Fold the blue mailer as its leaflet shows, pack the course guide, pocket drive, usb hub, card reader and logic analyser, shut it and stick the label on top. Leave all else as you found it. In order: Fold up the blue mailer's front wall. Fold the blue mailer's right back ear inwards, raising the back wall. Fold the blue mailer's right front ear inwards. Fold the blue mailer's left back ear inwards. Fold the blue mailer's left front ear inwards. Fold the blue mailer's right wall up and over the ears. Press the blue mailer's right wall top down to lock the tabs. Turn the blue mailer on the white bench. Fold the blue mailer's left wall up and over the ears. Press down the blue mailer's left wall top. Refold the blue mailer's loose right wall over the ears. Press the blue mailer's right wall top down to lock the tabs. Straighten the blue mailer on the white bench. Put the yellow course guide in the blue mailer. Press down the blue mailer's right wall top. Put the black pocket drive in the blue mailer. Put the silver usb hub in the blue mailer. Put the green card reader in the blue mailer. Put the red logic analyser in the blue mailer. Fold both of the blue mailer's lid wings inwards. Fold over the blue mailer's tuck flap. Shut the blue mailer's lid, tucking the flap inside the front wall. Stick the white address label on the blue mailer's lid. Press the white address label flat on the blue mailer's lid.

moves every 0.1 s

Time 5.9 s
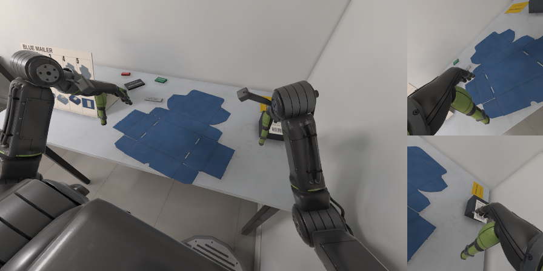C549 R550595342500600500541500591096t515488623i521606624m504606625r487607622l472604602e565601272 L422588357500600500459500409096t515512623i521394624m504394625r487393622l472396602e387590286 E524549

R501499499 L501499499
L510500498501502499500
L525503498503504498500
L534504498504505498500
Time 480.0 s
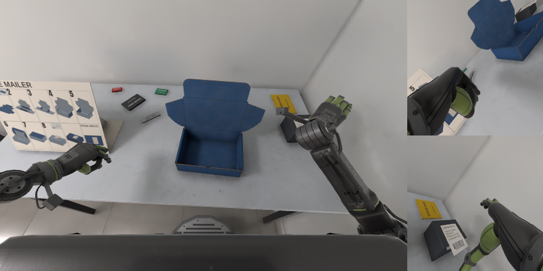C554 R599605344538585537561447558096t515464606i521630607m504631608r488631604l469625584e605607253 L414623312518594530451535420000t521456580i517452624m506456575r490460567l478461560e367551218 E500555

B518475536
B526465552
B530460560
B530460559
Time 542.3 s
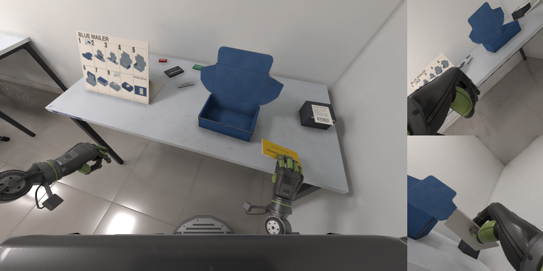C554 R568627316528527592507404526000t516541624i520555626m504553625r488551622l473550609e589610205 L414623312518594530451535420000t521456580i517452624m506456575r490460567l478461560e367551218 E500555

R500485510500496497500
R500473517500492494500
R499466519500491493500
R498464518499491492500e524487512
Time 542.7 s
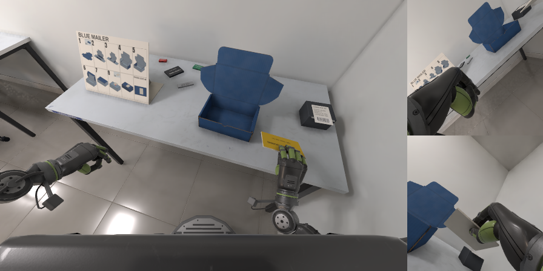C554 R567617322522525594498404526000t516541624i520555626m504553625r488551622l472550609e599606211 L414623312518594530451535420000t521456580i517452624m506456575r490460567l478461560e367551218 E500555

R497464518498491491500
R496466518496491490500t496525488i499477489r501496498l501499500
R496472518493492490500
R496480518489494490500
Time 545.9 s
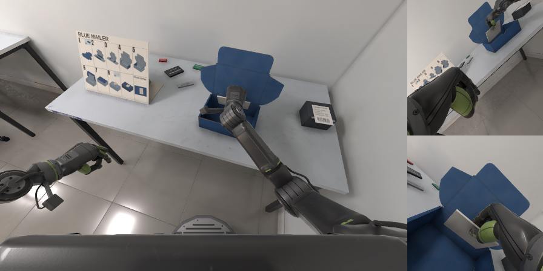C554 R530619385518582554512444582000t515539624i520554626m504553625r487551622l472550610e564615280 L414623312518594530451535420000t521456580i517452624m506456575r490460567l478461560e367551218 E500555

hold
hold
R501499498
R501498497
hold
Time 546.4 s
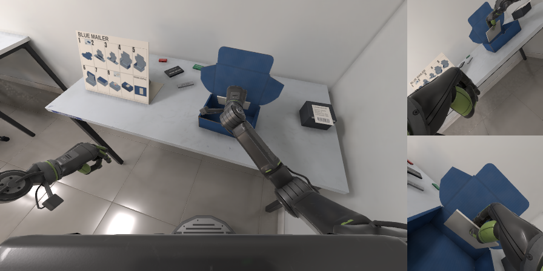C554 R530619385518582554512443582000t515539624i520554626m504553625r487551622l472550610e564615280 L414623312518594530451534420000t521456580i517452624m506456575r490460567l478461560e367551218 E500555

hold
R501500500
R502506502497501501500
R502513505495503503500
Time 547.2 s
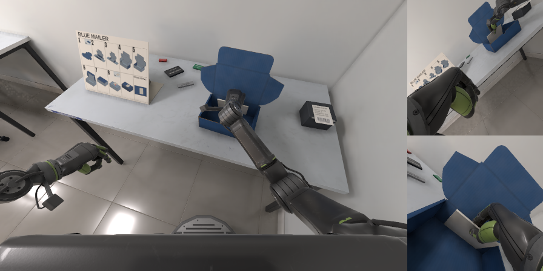C554 R530628388517587545518452586000t515539624i520554626m504553625r487551622l472550610e561614282 L414623312518594530451534420000t521456580i517452624m506456575r490460567l478461560e367551217 E500555

R502506501
R502506501i499477489m500498499l502499499
hold
hold
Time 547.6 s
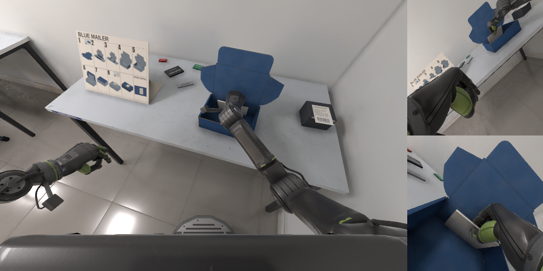C554 R531630389517587546518452586000t514539624i520553626m504553625r487551622l473550609e560614282 L414623312518594530451534420000t521456580i517452624m506456575r490460567l478461560e367551218 E500555

R500499499
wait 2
Rl499499500
Rt497520491i500483492r501497498
Rt499507498i500494498m500499500r500499500l501500500
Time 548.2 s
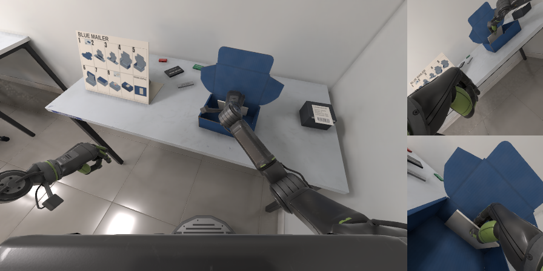C554 R531630389517587546518452586000t514539624i517553626m504553625r488550622l472549609e560614282 L414623312518594530451534420000t521456580i517452624m506456575r490460567l478461560e367551218 E500555

Rt500499500i501501500m500501500r500501500l500501500
Rt501497500i502503500m500503500r500504500l500504500
Rt500496500i501505500m500505500r500505500l500505500
Rt500485499i501520500m500514500r500518500l500520500
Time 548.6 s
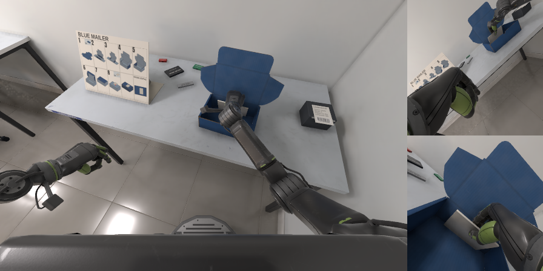C554 R531630389517587546518452586009t514534625i520559626m504558625r487556622l472555609e560614282 L414623312518594530451534420000t521456580i517452624m506456575r490460567l478461560e367551218 E500555

Rt500487500i501514500m500513500
Rt500491500i501507499
Rt500498500l501505500
hold
hold
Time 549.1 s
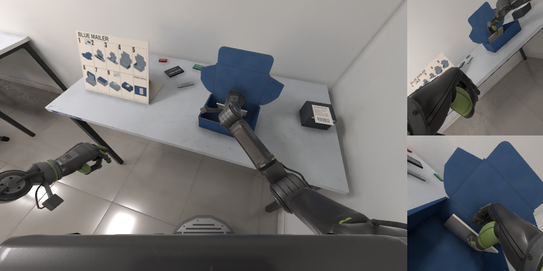C554 R531630389517587546518452586032t515523624i521569625m504569625r487570622l473572609e560614282 L414623312518594530451534420000t521456580i517452624m506456575r490460567l478461560e367551218 E500555

hold
R501499499499501501500
R501500498497501502500
R500500496495501503500
R500501495493501503500
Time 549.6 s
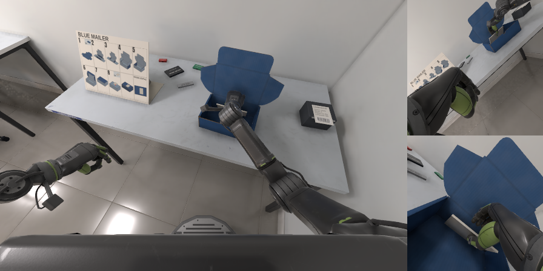C554 R531631388515590542520456587031t515523624i521569625m504569625r487570622l473572609e560613283 L414623312518594530451534420000t521456580i517452624m506456575r490460567l478461560e367551218 E500555

R499501494493501503500
R499502493493501504500
R499503493494501504500
R499505493494502504500
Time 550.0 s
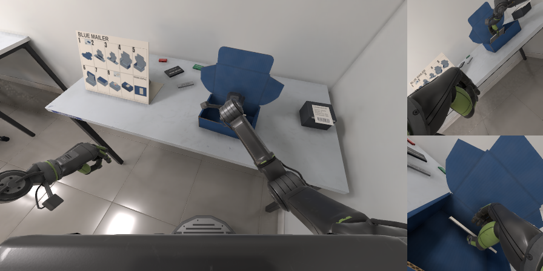C554 R530632385511594532524466591031t515523624i521569625m504569625r487570622l473572609e559613284 L414623312518594530451534420000t521456580i517452624m506456575r490460567l478461560e367551218 E500555

R500505493494502504500
R500503495
hold
hold
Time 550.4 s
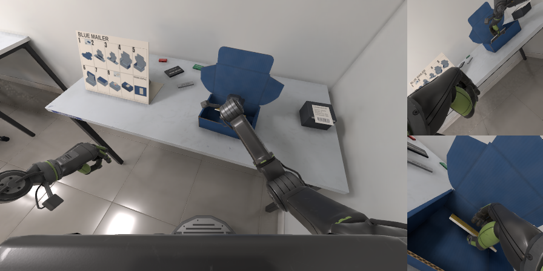C554 R529634383508596527527472592031t515523624i521569625m504569625r487570622l473572609e558613283 L414623312518594530451534420000t521456580i517452624m506456575r490460567l478461560e367551218 E500555

hold
R501502499497500501500
R500506498495501502500
R500507497495501502500
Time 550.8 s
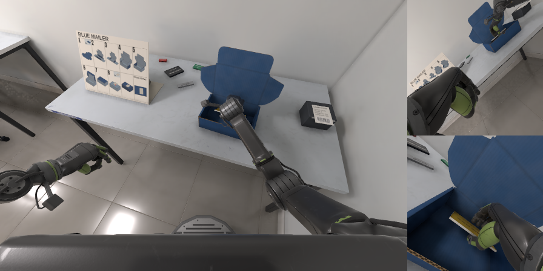C554 R529636383507597522528477593031t515523624i521569625m504569625r487570622l473572609e557613284 L414623312518594530451534420000t521456580i517452624m506456575r490460567l478461560e367551218 E500555

R500507497495501501500
R500508496495502501500e491500500
R500508495495502502500
R500509494495501502500e491502498
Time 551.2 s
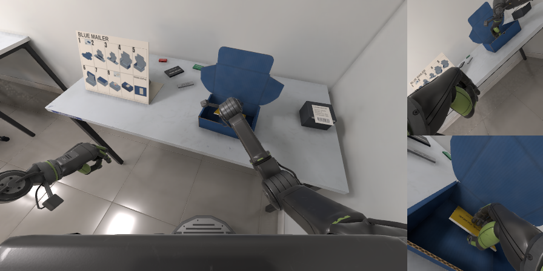C554 R528640381505599515530484594031t515523624i521569625m504569625r487570622l473572609e554613284 L414623312518594530451534420000t521456580i517452624m506456575r490460567l478461560e367551218 E500555

R501508495496501501500
R499508495496501501500
R499507495497500502500e493501498
R499507495497500502500
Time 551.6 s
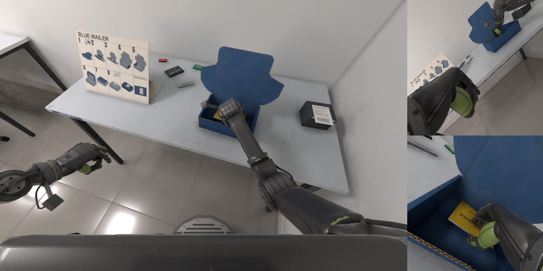C554 R528644379503600509531490595032t515522624i521569625m504570625r487570622l473572609e552613283 L414623312518594530451534420000t521456580i517452624m506456575r490460567l478461560e367551218 E500555

R499507494497500501500
R498506492497500501500t500502500e494503496
R497505491497500501500
R498502493
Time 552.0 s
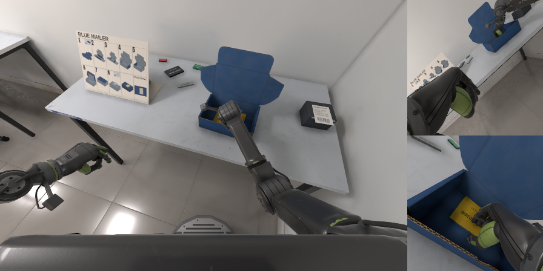C554 R526647376502600505531495595030t515524624i521569625m504569625r487570622l473572609e550615282 L414623312518594530451535420000t521456580i517452624m506456575r490460567l478461560e367551218 E500555

hold
hold
hold
R502483500501501499500
R502467501502502499500
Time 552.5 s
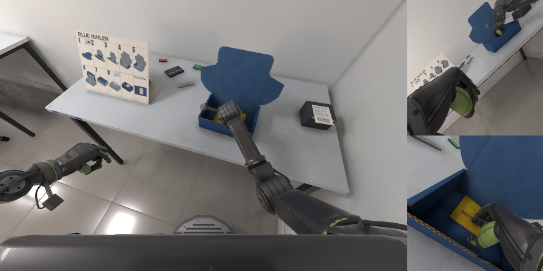C554 R527645376503600505532494595030t515525624i521569625m504569625r487570622l473572609e550614282 L414623312518594530451534420000t521456580i517452624m506456575r490460567l478461560e367551218 E500555

R501459502503502499500
R502460502502502499500e501491513
R502461501502502500500
R505463499502503499500
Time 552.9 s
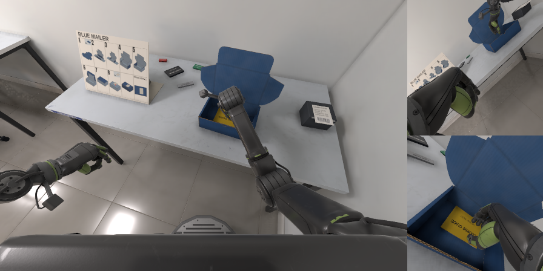C554 R527628377504600509535490593030t515525624i521569625m504569625r487570622l473572609e550611286 L414623312518594530451535420000t521456580i517452624m506456575r490460567l478461560e367551218 E500555

R516475495503508498500
R527489491505512497500
R534497488506514497500
R535498488506515496500
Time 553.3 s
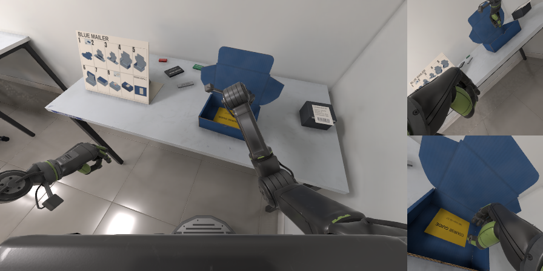C554 R537621374509599515548483586030t515525624i521569625m504569625r487570622l473572609e552612285 L414623312518594530451535420000t521456580i517452624m506456575r490460567l478461560e367551218 E500555

R536498489505515496500
R536498490505514496500e514505492
R535498489505514497500
R533498490505514497500
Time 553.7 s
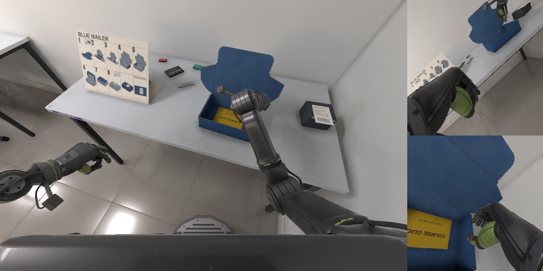C554 R550620370517597519562474574030t515525624i521569625m504569625r487570622l473572609e557615281 L414623312518594530451534420000t521456580i517452624m506456575r490460567l478461560e367551218 E500555

R521499493503509498500
hold
hold
hold
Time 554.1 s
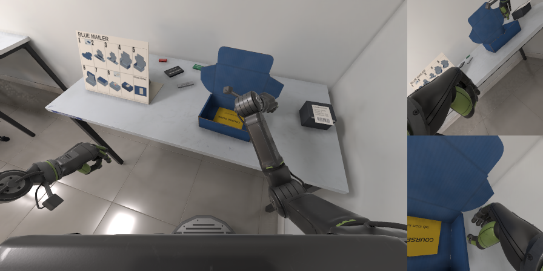C554 R557620368521596520569470566030t515525624i521569625m504569625r487570622l473572609e559616280 L414623312518594530451534420000t521456580i517452624m506456575r490460567l478461560e367551218 E500555

hold
R501499499t501500500
Rt515506500i501511501m500505502r500501500
Rt539524493i502534497m500523504r499512502l498504500
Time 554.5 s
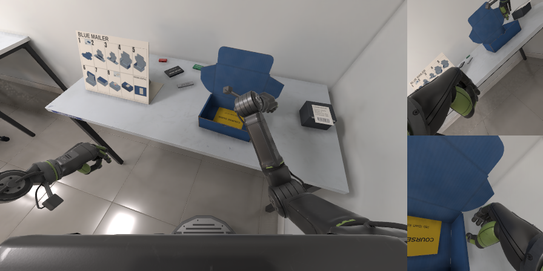C554 R557620368521596520569471566032t525528625i522577626m504573627r487571622l473572609e559616280 L414623312518594530451535420000t521456580i517452624m506456575r490460567l478461560e367551218 E500555

Rt549543477i504557484m500557496r497539499l494518497
Rt535556462i504554477m500570479r497554489l491532490
Rt501558456i503536477m501549479r496557474l491540481
Rt491536471m501521486l494530481
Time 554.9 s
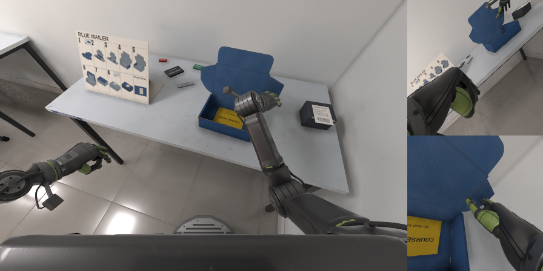C554 R557620368521596520569471566032t567595579i526639602m504645610r483636606l462612596e559616280 L414623312518594530451534420000t521456580i517452624m506456575r490460567l478461560e367551218 E500555

Ri500504496m501509492r499510492l498509493
Rt495501501i497493507m500497502l500501498
Rt496488509i491463525m499456519r501478514l501491507
Rt490473513i491430527m500410503r504429512l505461513
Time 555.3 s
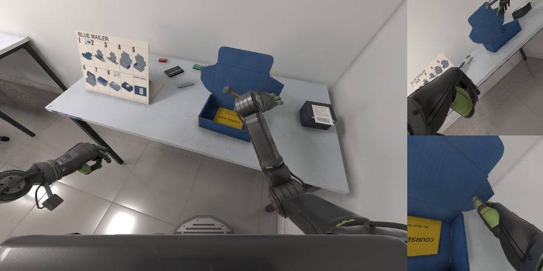C554 R557620368521596520569470566009t556595582i519618619m504618624r483625612l462611595e559616280 L414623312518594530451534420000t521456580i517452624m506456575r490460567l478461560e367551218 E500555

Rt479461509i495426515m502409464r507407477l513429494
Rt468456496i500446500m502447451r506431451l514437467
Rt476470494i501475496m502485469r503474459l503465461
Rt487484496i500492498
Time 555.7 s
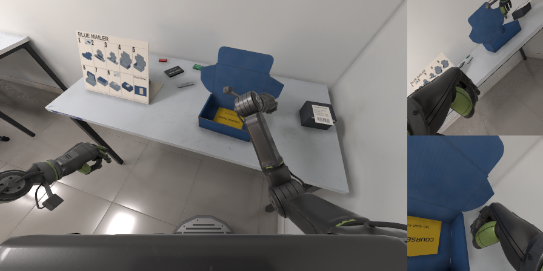C554 R557620368521596520569470566000t525548582i517552626m506544578r490540572l475538567e559616280 L414623312518594530451534420000t521456580i517452624m506456575r490460567l478461560e367551218 E500555

Rt495495498i500496499m500499496r500499494l503499493
R501501499t498498498i501496499r500500495l502500495
R501509500t498498499i500498500r500501496l502501496
R501516500i500499500m500500499
